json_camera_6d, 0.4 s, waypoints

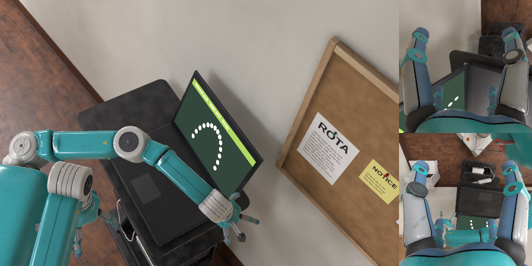R -263 207 1056, -7 54 84, 10 -83 54, 126, tips 0 -73 123, 72 0 123, 0 72 123, -72 0 123. L 105 262 1405, 29 32 90, -20 94 -27, 126, tips 0 73 123, 73 0 123, 0 -73 123, -73 0 123. Camera 2533, 7 -54 -84
{"right": {"position": [-0.263, 0.207, 1.056], "rotation": [-0.993, -0.122, -0.003, 0.101, -0.835, 0.541], "gripper": 0.126, "thumb": [0.000, -0.073, 0.123], "index": [0.072, 0.000, 0.123], "middle": [0.000, 0.072, 0.123], "ring": [-0.072, 0.000, 0.123]}, "left": {"position": [0.105, 0.262, 1.405], "rotation": [0.935, 0.107, -0.338, -0.204, 0.942, -0.266], "gripper": 0.126, "thumb": [0.000, 0.073, 0.123], "index": [0.073, 0.000, 0.123], "middle": [0.000, -0.073, 0.123], "ring": [-0.073, 0.000, 0.123]}}

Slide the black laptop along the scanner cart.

{"right": {"position": [-0.263, 0.207, 1.056], "rotation": [-0.993, -0.121, -0.003, 0.101, -0.835, 0.540], "gripper": 0.126, "thumb": [0.000, -0.073, 0.123], "index": [0.072, 0.000, 0.123], "middle": [0.000, 0.072, 0.123], "ring": [-0.072, 0.000, 0.123]}, "left": {"position": [0.132, 0.274, 1.424], "rotation": [0.933, 0.105, -0.345, -0.204, 0.942, -0.266], "gripper": 0.126, "thumb": [0.000, 0.073, 0.123], "index": [0.073, 0.000, 0.123], "middle": [0.000, -0.073, 0.123], "ring": [-0.073, 0.000, 0.123]}}
